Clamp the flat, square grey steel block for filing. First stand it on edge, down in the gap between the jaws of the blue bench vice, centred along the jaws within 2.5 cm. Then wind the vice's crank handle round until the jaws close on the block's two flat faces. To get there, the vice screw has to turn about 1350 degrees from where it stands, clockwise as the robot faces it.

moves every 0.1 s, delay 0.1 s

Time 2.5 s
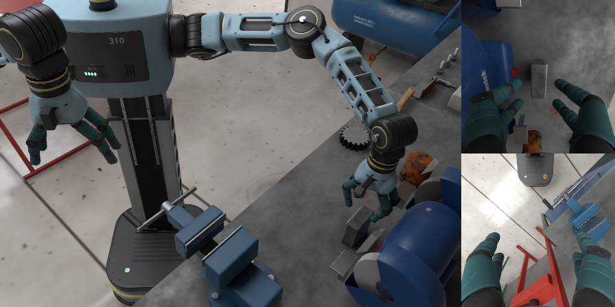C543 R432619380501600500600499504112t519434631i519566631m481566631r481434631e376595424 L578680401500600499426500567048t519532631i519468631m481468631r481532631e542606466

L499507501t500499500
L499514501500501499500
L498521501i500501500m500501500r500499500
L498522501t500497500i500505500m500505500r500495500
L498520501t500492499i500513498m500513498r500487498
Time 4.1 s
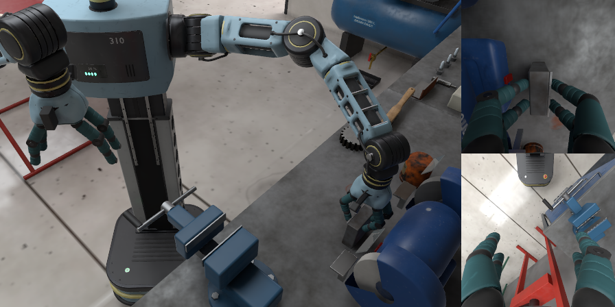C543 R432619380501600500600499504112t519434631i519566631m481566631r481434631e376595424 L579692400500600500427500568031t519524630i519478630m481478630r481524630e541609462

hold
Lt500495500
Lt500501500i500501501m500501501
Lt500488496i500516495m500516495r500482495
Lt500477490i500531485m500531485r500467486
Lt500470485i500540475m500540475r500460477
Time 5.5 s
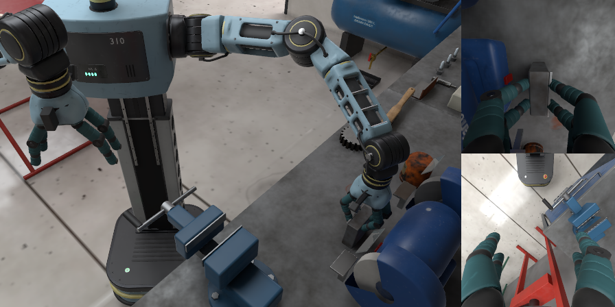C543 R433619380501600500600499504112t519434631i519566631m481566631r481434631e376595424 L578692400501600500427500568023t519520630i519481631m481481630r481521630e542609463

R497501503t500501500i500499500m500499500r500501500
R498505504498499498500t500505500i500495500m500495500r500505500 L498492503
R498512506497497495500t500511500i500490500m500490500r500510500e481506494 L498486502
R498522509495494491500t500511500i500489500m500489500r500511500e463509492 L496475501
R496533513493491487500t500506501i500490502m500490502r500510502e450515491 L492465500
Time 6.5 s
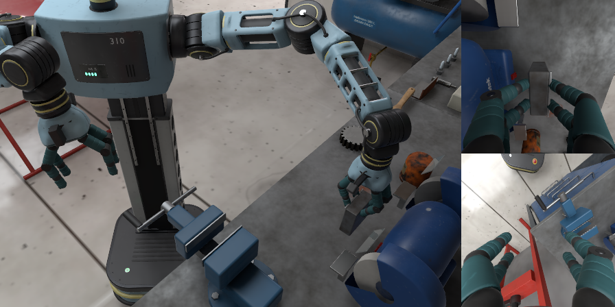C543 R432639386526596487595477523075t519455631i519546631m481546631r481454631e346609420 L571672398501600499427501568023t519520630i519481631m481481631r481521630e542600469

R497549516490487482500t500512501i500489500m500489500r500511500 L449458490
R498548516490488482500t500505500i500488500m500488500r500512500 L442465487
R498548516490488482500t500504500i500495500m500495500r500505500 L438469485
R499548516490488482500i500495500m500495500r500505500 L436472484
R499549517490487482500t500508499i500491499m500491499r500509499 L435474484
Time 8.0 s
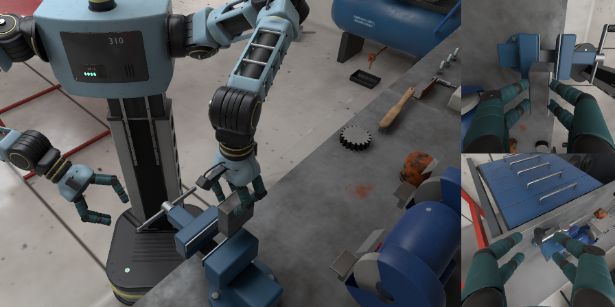C543 R432681398575564481559450564046t519469631i519531631m481531631r481469631e319639435 L499651378501600500427501568023t519520630i519481631m481481630r481521630e522584449

L479499497
R499499502
hold
L499497502
hold
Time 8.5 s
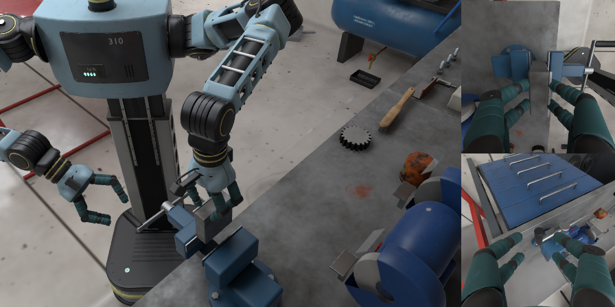C543 R432681398575564481559450564046t519469631i519531631m481531631r481469631e319639435 L492652376501600500427501568023t519520630i519481631m481481630r481521630e521586447

hold
hold
R499499502
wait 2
R500500502t500501500 L499501501
R501501502i500499500m500499500r500501500 L498506501
R504503501t500504499i500493499m500493499r500507499 L498515500
R506505500t500501500i500499500m500499500r500501500 L498521500500500501500i500539474m500539474
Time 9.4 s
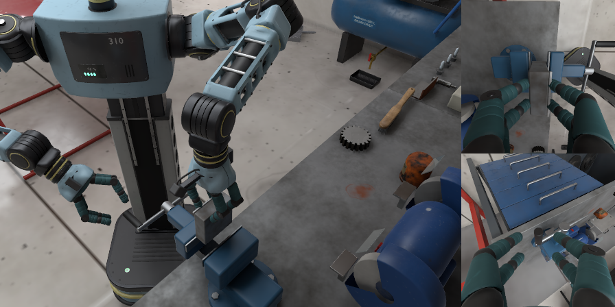C543 R433681398575564481559450564045t519470631i519531631m481531631r481470631e320640435 L492653376500600500427500568023t519520630i519481631m481481630r481521630e521587446

R509507500t500505499i500493499m500493499r500507499 L499527500
R509508500500499500500t500500501i500500501m500500501r500500501 L499530502
R511509500r500499501 L499531503
R510509500t500499501 L499529502
R510508499i500501500m500501500r500499500 L499523501
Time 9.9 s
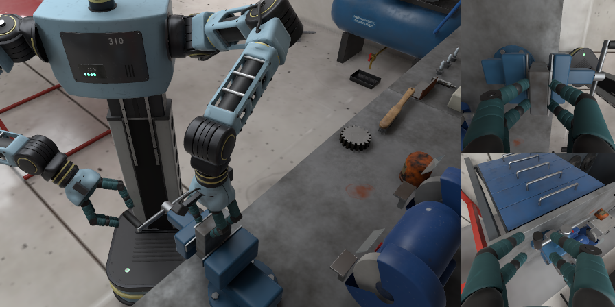C543 R437684398575564482558450564039t519472631i519527631m481527631r481473631e324642433 L491666376500600500427500568023t519520630i519481630m481482630r481521630e521591444

R509507500 L500516501
R507505500 L500509502
R504504500 L500504502
hold
hold
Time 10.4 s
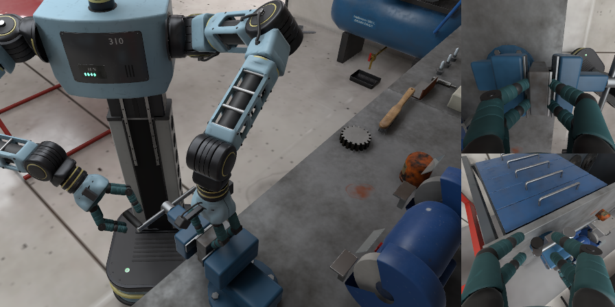C543 R440687397575564482558450564040t519472632i519528631m481528631r481472631e327644431 L492673376500600500427500568023t519520630i519481630m481482630r481521630e521593442

hold
L499500502t500480493i500532483m500531483r500470486
Lt500493498i500512496m500512496r500489497
Lt500501500i500499500m500499500r500501500
L499500501500500500500t500501500i500498500m500498500r500501500
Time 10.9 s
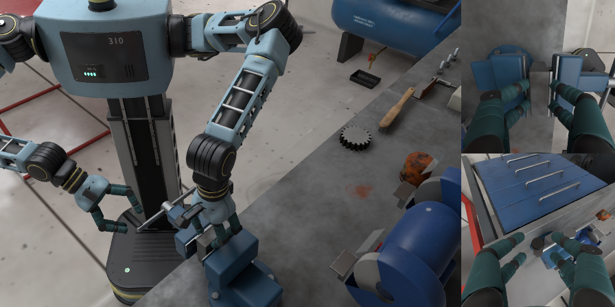C543 R440687397575564482558450564040t519472632i519528631m481528631r481472631e327644432 L492673376500600500427500568026t519522631i519480631m481481630r481523631e521593442

Li500499500m500499500
L500499501t500501500i500498500m500498500r500501500
L500498501t500505500i500493500m500492500r500505500
L500492501t500508500i500489500m500489500r500509500
L500485501i500492500m500492500r500507500
L499473501t500506500i500493500m500493500r500506500
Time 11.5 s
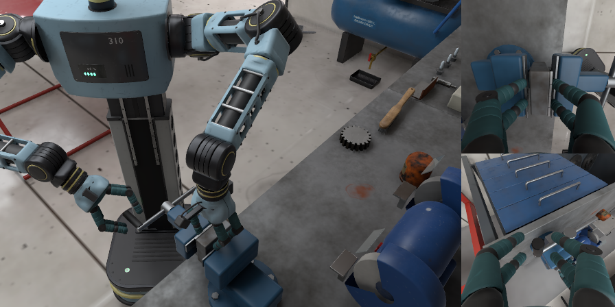C543 R440687397575564482558450564040t519472632i519528631m481528631r481472631e327644431 L492672376500600500427500568041t519529631i519472631m481472631r481529631e521592443

L499463501t500505500i500494500m500494500r500505500
L498455501t500505500i500494500m500494500r500505500
L497452502t500504500
L498456502
L499464502
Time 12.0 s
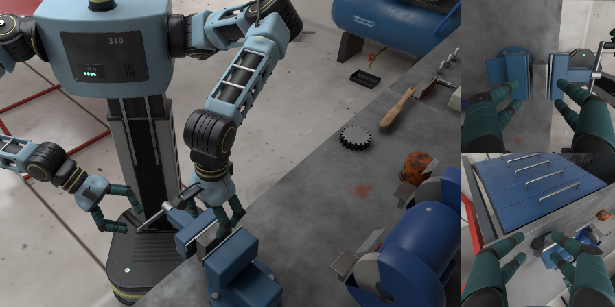C543 R440687397575564482558450564040t519472632i519528631m481528631r481472631e327644431 L491656376500600499427500568056t519536631i519464631m481464631r481536631e520586446

L500478501
hold
L500497501
hold
hold
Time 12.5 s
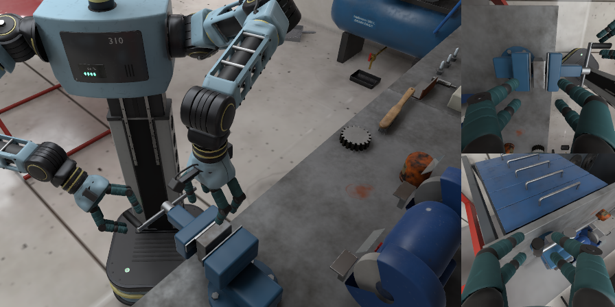C543 R440687397575564482558450564040t519472632i519528631m481528631r481472631e327644431 L491649376500600500427500568057t519537631i519464631m481464631r481536631e520585447

hold
hold
L500500501
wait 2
R501500501t500504499i500496499m500496499r500504499 L500500501
R502501500t500508498i500490498m500490498r500510498
Rt500506500i500495500m500495500r500505500
Rt500504501i500497501m500497501r500503501
Rt500503501i500497501m500497501r500503501
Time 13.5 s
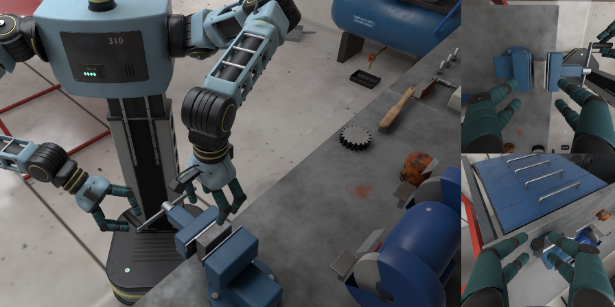C543 R441688396575564482558450564027t519478631i519521630m481521630r481479630e328644431 L492649376500600500427500568057t519537631i519464631m481464631r481536631e520585447

R499500501t500505500i500496500m500496500r500504500
Rt500506500i500495500m500495500r500505500
Rt500506500i500495500m500495500r500505500
Rt500506500i500495500m500495500r500505500
Rt500506500i500495500m500495500r500505500
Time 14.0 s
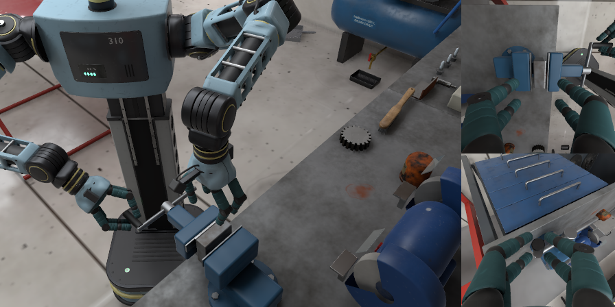C543 R441688396575564482558450564014t519486631i519516631m481516631r481484631e328645431 L492649376500600500427500568057t519537631i519464631m481464631r481536631e520585447

Rt500506500i500495500m500495500r500505500
Rt500506500i500495500m500495500r500505500
Rt500505500i500495500m500500501r500505500
R500501502t500501500i500495500m500501500r500499500
R501510503t500502499i500499500m500497499r500502499
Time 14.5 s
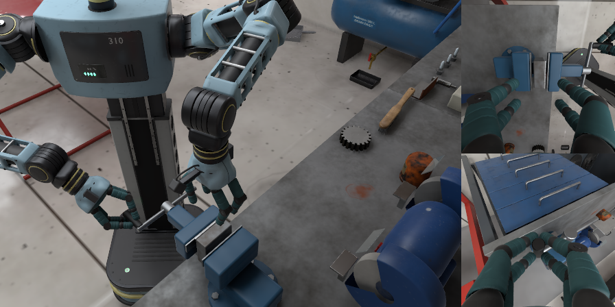C543 R441688396575564482558450564000t519493632i519509631m481513632r481489632e328645431 L492649376500600500427500568057t519537631i519464631m481464631r481536631e520585447

R504521505t500508496i500492496m500488495r500510495e505508501
R509536512t500513494i500484492m500480491r500519491e511517502 Le501504498
R517546520t500516492i500479488m500477488r500525487e517527505
R527546532500500500500m500480490e523535507
R536537542i500482489m500483492e528538510
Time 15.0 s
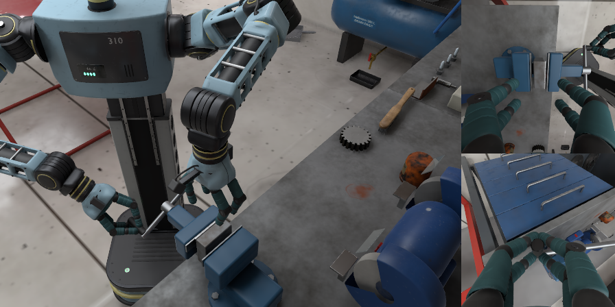C543 R444700400575563482558449564000t520495631i519506630m481507629r481491630e332653433 L491649375500600500427500568057t519537631i519464631m481464631r481536631e520585447

R542519548r500521489e532534509
R545502550
R544482549e536527510
R540466544m500485493r500522489e535520506
R531450535e530507497
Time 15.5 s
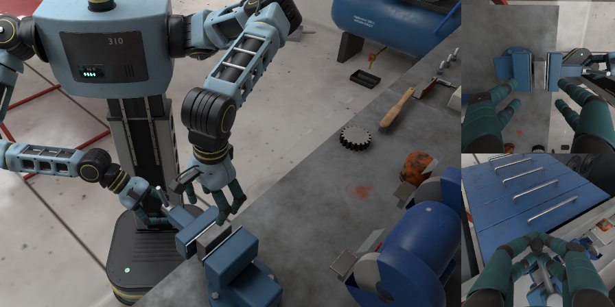C543 R461705418575563481558449564000t520494632i519506630m481506629r481490630e345667439 L492649375500600500427500568057t519537631i519464631m481464631r481536631e520585447

R520440524e525494487
R507434509t497516491m501486494e515482480
R494434496e506475477
R481440481t498516490i500480488m501486493r501521489e493470478
R471449470m501486493r501519490e481469481
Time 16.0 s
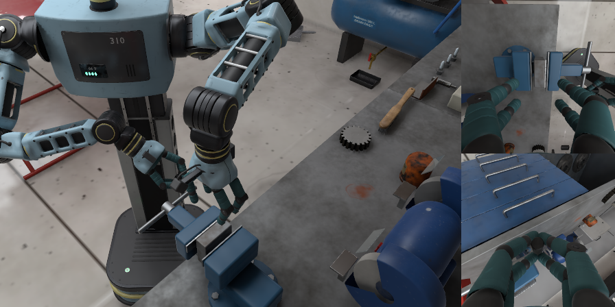C543 R467681424576562481558449564000t520495632i519508630m481508630r481492630e350662433 L492649376500600500427500568057t519537631i519464631m481464631r481536631e520585447

R461463459m501483492r501518490
R455479453t498514492i501478487m501481491r501518490
R452499449
R453517450
R459535456t498511494i501477487m501480491r501518491
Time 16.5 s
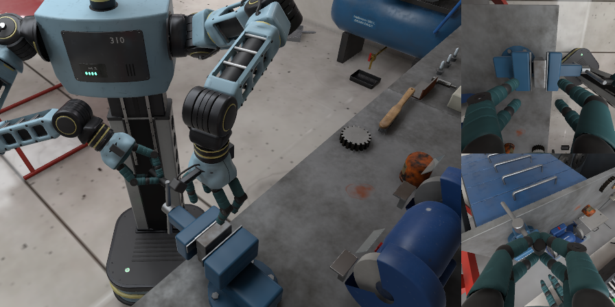C543 R452669407577562481557449564000t520498630i519507630m481510630r481493630e335654432 L492649376500600500427500568057t519537631i519464631m481464631r481536631e520586446

R468550465i501479488m501481492r501518491
R481560479i501480488m501481492r501519490e491510512
R494566492t498512493i501479487m501482492r501520490e501515511
R507567506i501480488m501483493r501520490e511520509
R519564519i501480488m501483493r501521490e519524510 L501500501
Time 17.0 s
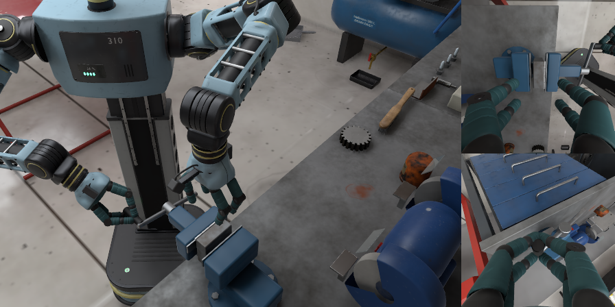C543 R442690396577561481557448564000t519497631i519505629m481508629r481490631e331659439 L491649376500600500427500568057t519537631i519464631m481464631r481536631e520585447

R530553531t498513492i501480488m501484493r501521489e526526509
R538540540i501480488m501484494r501522489
R542521547t498514492i500483490m502484493r502522488
R544503550i500482490m502485494r502522488
R543482548m502485494r502522488
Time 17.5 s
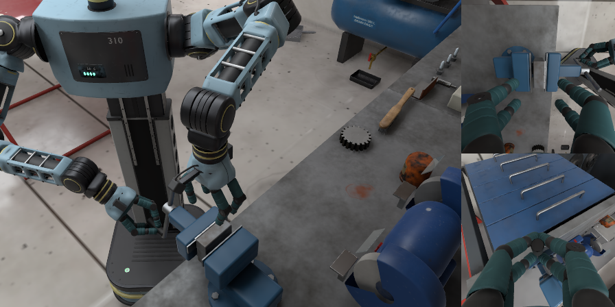C543 R455708409576562481558449564000t519495631i519505629m481507629r481490631e342671444 L491649376500600500427500568057t519537631i519464631m481464631r481536631e520585447

R539464544m502486494r502522489e535508497
R531448535m502487494r502522489e531499489
R521437524m502487494r502522489e526490482
R506433508m502487494r502521489e518484478
R493434495m502487494r502520489e508479475
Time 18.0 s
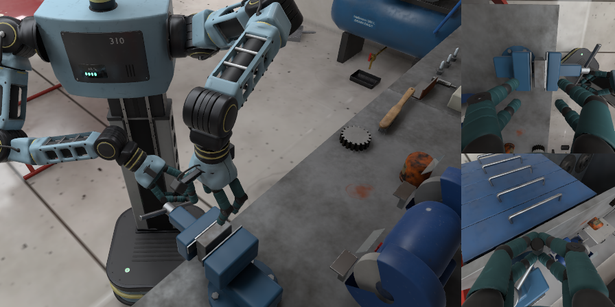C543 R469691424576562481558449563000t519495631i519506630m481508630r481491630e353672442 L492649376500600500427500568057t519537631i519464631m481464631r481536631e520585447

R479440481i500481489m502486494r502521489e495476475
R468448470i500480488m502485494r502520490 L498499501
R459463460m502485494r502519491
R454479454i500479487m502484493r502519490
R453500451m502484493r502518491
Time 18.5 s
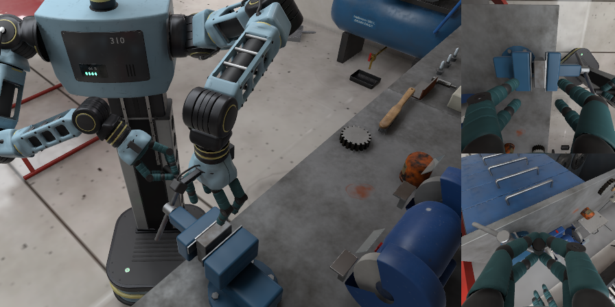C543 R460669415576562481558449564000t519496631i519507630m481509630r481492630e346664435 L492649376499600500427500568057t519537631i519464631m481464631r481536631e520585447

R454519452m502483492r502518490
R460538458i500478486m502483492r502519490
R468553467i500479487m502483493r502518490
R480563480m502483494r502520490
R492567494i500479488m502484494r502520490e496512514
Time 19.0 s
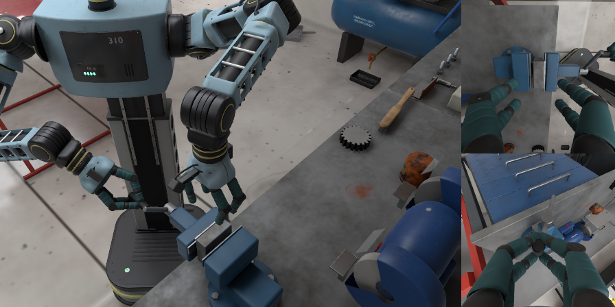C543 R444679397577561481557448564000t519497630i519505629m481509629r481491630e334665441 L491649376500600500427500568057t519537631i519464631m481464631r481536631e520585447

R506566508i500480488m502485495r502522489
R518561521m502486495r502522489
R530550534m502486495r502523488
R539537543i500482490m502487495r502524487
R544518549i500483491m502487495r502524487e531517508
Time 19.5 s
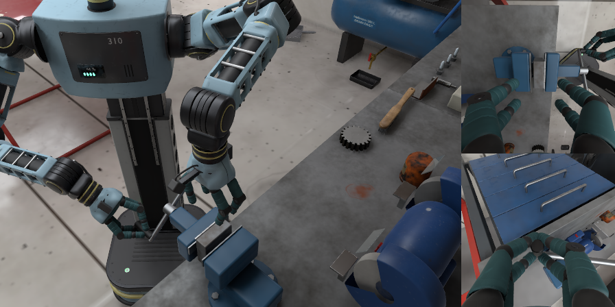C543 R448704402576562480558449563000t519495631i519505629m481507629r481489631e340673448 L491649375500600500427500568057t519537631i519464631m481464631r481536631e520585447

R546499551i500482490m502488496r502525487e533513504 L500499502
R543479548m502488496r502524488e533508500
R538462542t498517491m502489496r502523488e533505496
R527448531i500481489m502489496r502522489e529498490
R516438519m502489495r502521489e524492483
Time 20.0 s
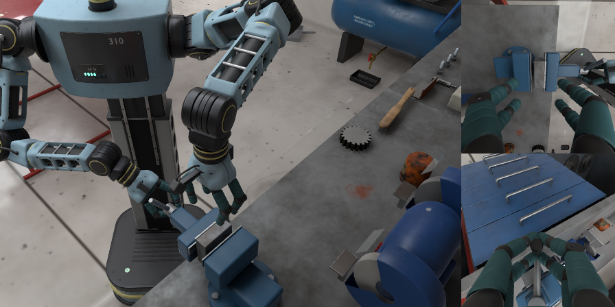C543 R467701421576562481558449563000t519494632i519506630m481507630r481491630e353678450 L492649376500600500427500568057t519537631i519464631m481464631r481536631e520585447

R501434504i500480488m502488495r502521489e516486477 L498500501
R489435491m502487495r502520490e508482474
R476443477m502486494r502519490e497479473
R467452467t498515491m502485493r502518491e487477475
R459468458m502484493r502517491
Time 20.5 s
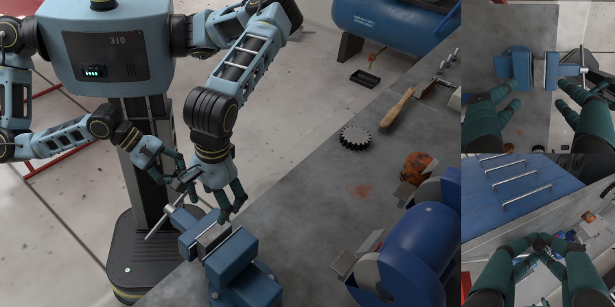C543 R466675420576562481558449564000t519496631i519509631m481509631r481494630e354672441 L492649376499600500427500568057t519537631i519464631m481464631r481536631e520585446

R455484453i500477486m502483492r502516491 L498499500
R454504451m502483493r502516492
R456523453m502483492r502516491
R463541460t499512493i500476485m502483493r502518491
R472553468m502483494r502518491
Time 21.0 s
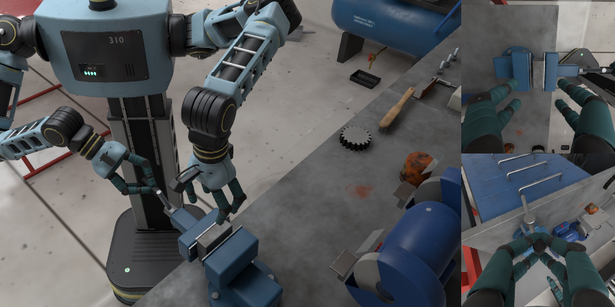C543 R449671401577561481557449564000t519498630i519506630m481509630r481492630e341668441 L491649376500600500427500568057t519537631i519464631m481464631r481536631e520585446

R482552480i500478487m502484494r502519490 L500499501
R492543491t498512493i500479486m502485494r502520489
R497527497i500479487m502486495r502521489
Rm502486495r502521490
Rm502486495r502521489
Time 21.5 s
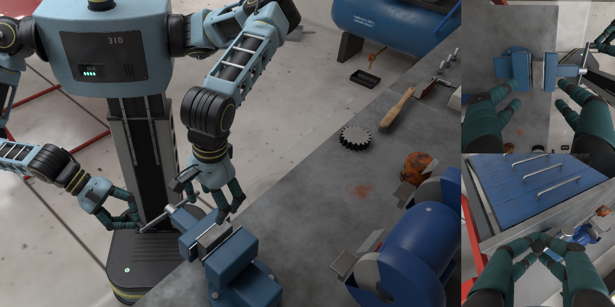C543 R443687395577561481557449564000t519496631i519505629m481508630r481490631e338671446 L491649376500600500427500568057t519537631i519464631m481464631r481536631e520585447

R499504500m502486495r502521489
Rm502487495r502522489
Rm502487495r502521489 L500500501
R500504500m502487495r502521489
R501512501m502487495r502521489
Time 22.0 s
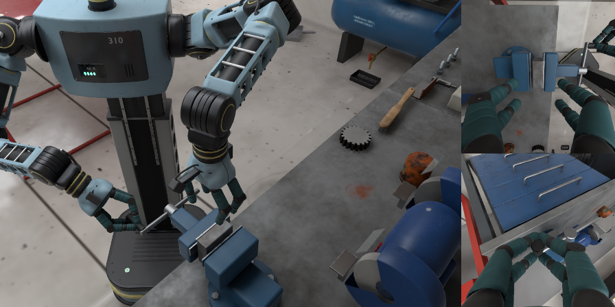C543 R443688395576562481558449564000t519495631i519506629m481508630r481491631e338671446 L491649376500600500427500568057t519537631i519464631m481464631r481536631e520585447

R503523504i501479486m502487495r502521489
R509537510m502487495r502521489
R516547519m502487495r502521490
R527545530t498515492i500483491m502485494r503522489
R536537539i500481490m502487495r503522489
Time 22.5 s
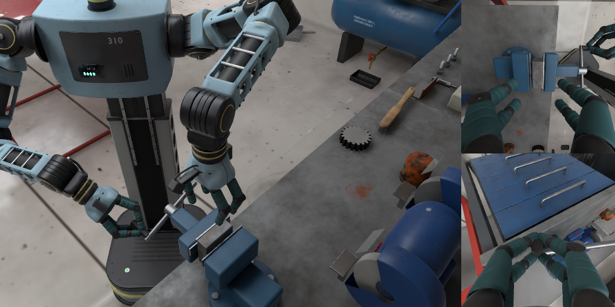C543 R446700398576562480558449563000t519495631i519505629m481508629r481490631e341675451 L491649375500600500427500568057t519537631i519464631m481464631r481536631e520585447

R543521546i500483491m502486494r503523488
R546507548i500481489m502487495r503522488e532513510
R544488547m502487495r503522488e532510506
R539472543t498516491m502488496r503522489e532506502
R531457535m502488495r503521489e530502496
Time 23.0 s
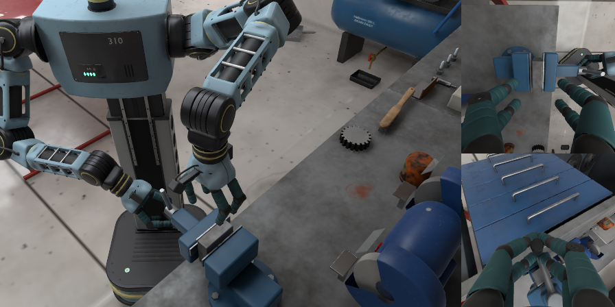C543 R463706415576562480558449564000t519494632i519505629m481507630r481490630e353682456 L492649376500600500427500568057t519537631i519464631m481464631r481536631e520585447

R522445526t499517490i500483490m502487494r503522489e527497490
R511438513i500481489m502488495r503521490e523491482
R500435501m502487495r503521490e518487476
R486437488i500480488m502487494r503521489
R476443478t498516491m502487494r503520490
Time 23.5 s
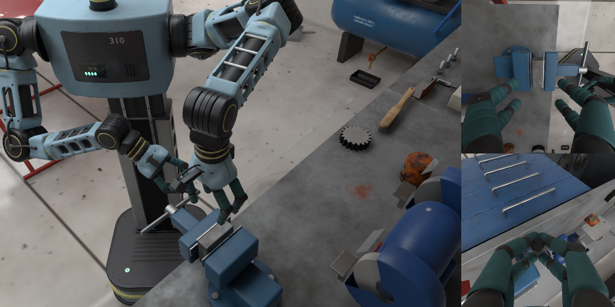C543 R470683423576562481558449563000t519495631i519506630m481508630r481491630e361679451 L492649376500600500427500568057t519537631i519464631m481464631r481536631e520585447

R467456468m502486494r503520490
R460469461m502486494r503520490
R456486457m502486494r503520490
R453501455i501479487m502486494r503520490
R456520457m502486494r503519490
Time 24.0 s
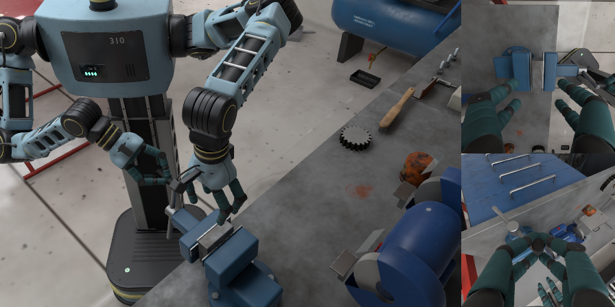C543 R457668408576562481558449564000t519496631i519507630m481508630r481492630e354674445 L492649376500600500427500568057t519537631i519464631m481464631r481536631e520585447

R460535460i501478487m502485494r503519490
R469550469i501479487m502485494r503519490
R478558479t498513492i501479487m502484493r503519490
R488554490i501478486m502484493r503519490
R495544498i501479487m502485494r503519490
